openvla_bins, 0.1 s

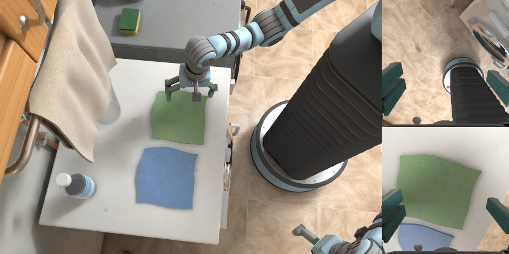R -4 -101 963, -12 37 92, 99 -1 13, 120. L 294 301 714, 1 33 94, -63 -73 26, 120. Camera 963, -1 -33 -95

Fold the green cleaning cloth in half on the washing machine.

135 139 124 129 135 132 255 128 128 128 128 128 128 255
